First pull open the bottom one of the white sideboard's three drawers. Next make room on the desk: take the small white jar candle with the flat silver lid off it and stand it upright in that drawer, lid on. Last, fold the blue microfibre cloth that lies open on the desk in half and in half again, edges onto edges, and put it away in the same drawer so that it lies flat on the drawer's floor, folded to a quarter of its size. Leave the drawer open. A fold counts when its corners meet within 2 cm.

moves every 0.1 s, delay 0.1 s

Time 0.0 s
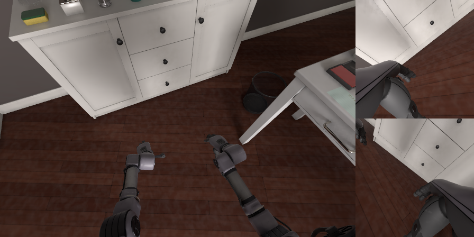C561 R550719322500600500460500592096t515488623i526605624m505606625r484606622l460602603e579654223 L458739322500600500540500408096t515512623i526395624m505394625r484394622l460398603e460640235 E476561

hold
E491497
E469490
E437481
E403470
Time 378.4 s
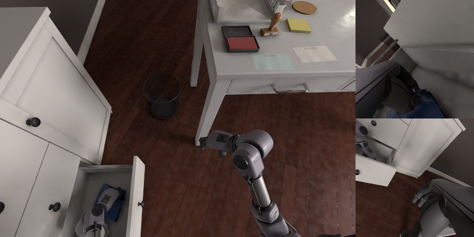C562 R537665300500600500413500550060t515509625i524584625m505584625r489540566l473537560e580654222 L419747260499600509465508407003t515459622i522440625m505442625r488457556l472460551e444653179 E480562

L499510505501496498500
L499509503
L500507502t501491497i499508498m500506498
L500505502t501493498i499506498m500505498
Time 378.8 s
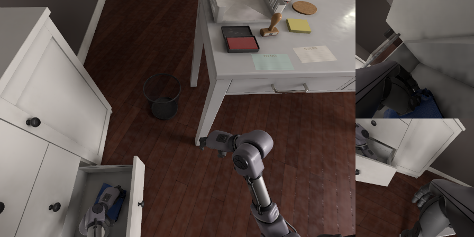C562 R537665300500600500413500550060t515509625i524584625m505584625r489540566l473537560e580654222 L418751262502599510471510405003t515459622i522440625m505441625r488457556l472460551e443654184 E480562

L501503502t501494498m500504498
L501501503499500500500t501497499i500504498m500502498r500501502l500501502
L501501502t500502501i500501500m500500499r500503506l501502505
L501500503499500501500t500510501i500496500m500495500r500501507l500501506
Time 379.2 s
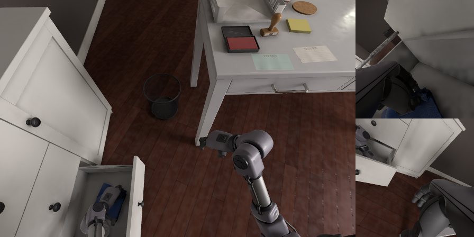C562 R537665300500600500413500550060t515509625i524584625m505584625r489540566l473537560e580654222 L418753263501599510471510405004t515460623i522441625m505441625r488457556l472460551e443654186 E480562

L501500503498500501500t500507501i500498500m500497501r500502507l501502506
Lt500510501i501495500m500495501r500501505l500501504
L501500502t500504500i500498500m500498500
L500500502499500500500t500505500i500495500m500496500
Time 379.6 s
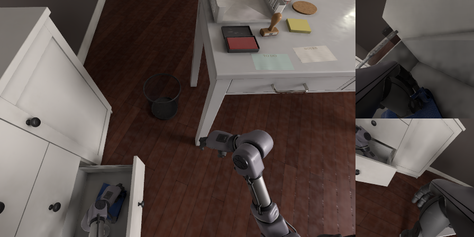C562 R537665300500600500413500550060t515509625i524584625m505584625r489540566l473537560e580654222 L419753264501600508471508405016t515469624i522438625m505437625r489460565l473462559e444654187 E480562

L500500503t500501500i500499500m500499500
L501500503499500501500t500504500i500496500m500496500
L501500503t500502500i500498500m500498500
L501500502t500504500i500495500m500495500
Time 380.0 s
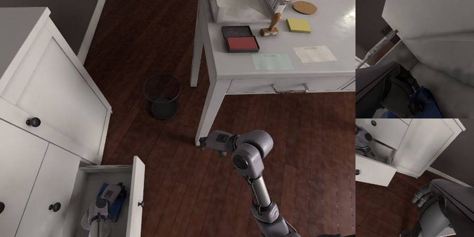C562 R537665300500600500413500550060t515509625i524584625m505584625r489540566l473537560e580654222 L419753265500600507471506404024t515473624i522434625m505434625r489460566l473462559e444654188 E480562

L501500502499500500500
hold
L500500501
hold
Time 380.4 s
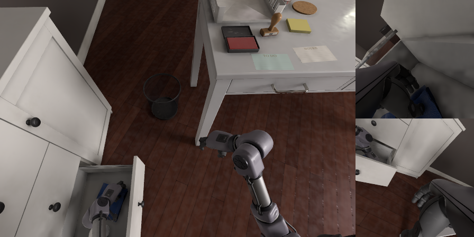C562 R537665300500600500413500550060t515509625i524584625m505584625r489540566l473537560e580654222 L419753266500600506471505404032t515476624i523429625m505429625r489460566l473462559e445654189 E480562

hold
hold
L500500501499499501500t500503500i500498500m500498500
L500500502497498501500
L500500504494496501500t500505500i500496500m500496500
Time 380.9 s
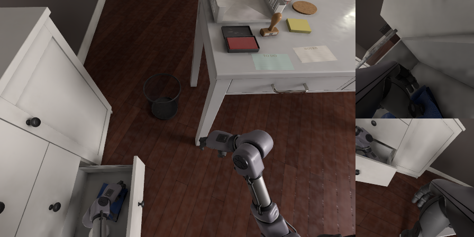C562 R537665300500600500413500550060t515509625i524584625m505584625r489540566l473537560e580654222 L419753266499600504472504404034t515478624i523428625m505428625r489460566l473462559e445654190 E480562

L500500505492495502500t500502500i500499500m500498500
L500500506490494502500t500504500i500497500m500496500
L500501505490494502500
L500502504490495502500m500498500
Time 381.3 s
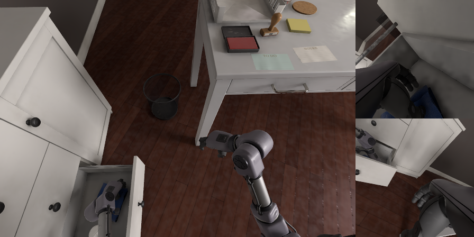C562 R537665300500600500413500550060t515509625i524584625m505584625r489540566l473537560e580654222 L419753267497600492479492402042t515481624i523425625m505424625r489460566l473462559e448654193 E480562

L499502503491496503500i500499500
L499503502492497502500
L500503502494499501500m500501500
L500503501494499501500
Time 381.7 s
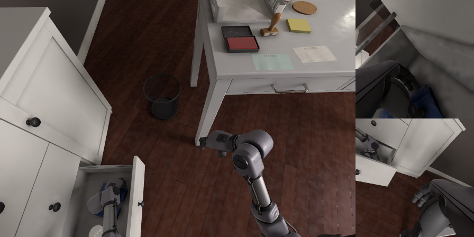C562 R537665300500600500413500550060t515509625i524584625m505584625r489540566l473537560e580654222 L419754268496598482485481403045t515483624i523424625m505423625r489460566l473462559e450654200 E480562

L500503501494499502500t500498500i500502500m500502500
L500503500495500501500t500497500i500501500
L500502499495500501500t500492499i500504499m500503499r500500498l500500499
Lt500498500i500502500m500502500r500499500l500500501
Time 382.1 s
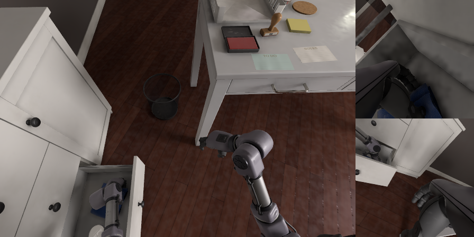C562 R537665300500600500413500550060t515509625i524584625m505584625r489540566l473537560e580654222 L419755268494596474486473405042t515482624i523425625m505425625r489460566l473462559e450653204 E480562

L500500499498500500500t500499500r500500501l500500501
L500500498499500500500t500494499i500504500m500504499r500500499l500500499
L500500498t501486498i499507499m500507498r500500497l500500497
L500499497502500500500t501485497i499508499m500508498
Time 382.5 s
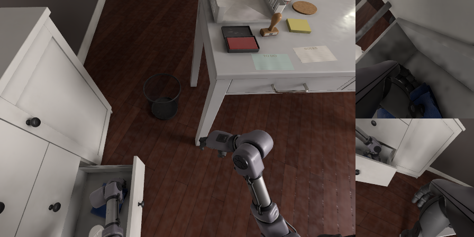C562 R537665300500600500413500550060t515509625i524584625m505584625r489540566l473537560e580654222 L419755267494595470486470406032t515475623i523429625m505429624r489460565l473462559e450653206 E480562

L500498497505500499500t501488498i499507499m500507499r500500497l500500498
L499498497507500499500m500505500r500500497l500500498
L499498497507500499500t500499500l500500498
L499499497508500499500t500503501i500500501m500500501r500499500l500500499
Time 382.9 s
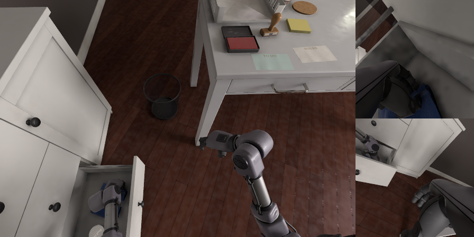C562 R537665300500600500413500550060t515509625i524584625m505584625r489540566l473537560e580654222 L418754267495597476486475404011t516463621i522436624m505437623r489460561l473462556e450654201 E480562

L499499498508500499500t499507502i500498501m500497501r500500503l500500502
L499498497508500499500t499509503i500497501m500496502r500501505l500500504
L500498497507500499500t499506502i500499500m500498501l500500504
L500499496507500499500
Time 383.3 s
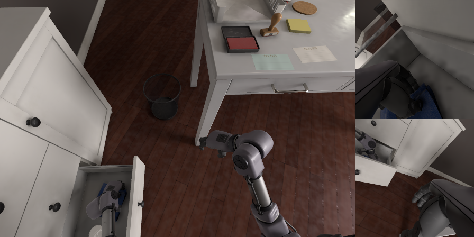C562 R537665300500600500413500550060t515509625i524584625m505584625r489540566l473537560e580654222 L418754266496599487486486402019t515468623i522435625m505435625r489460564l473462557e450654195 E480562

L499499496506500499500t500499500i500501500m500501500
L499499496505500499500t500497500i500499500
L499498497506500499500t501491498i500503500m500504499r500499499l500500499
L500499497506500499500t501485496i500506499m500507498r500500497l500500497
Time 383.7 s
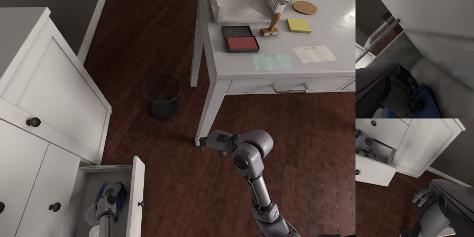C562 R537665300500600500413500550060t515509625i524584625m505584625r489540566l473537560e580653222 L418753265497600496485496401019t515469624i522434625m505435625r489460565l473462559e449655191 E480562

L500499496505500499500t501485495i499508498m500507497
L499499497504500499500t501489496m500506498r500500497l500500498
Lt501494498m500504499r500500497l500500498
Lt501496499i500503499m500502499l500500498
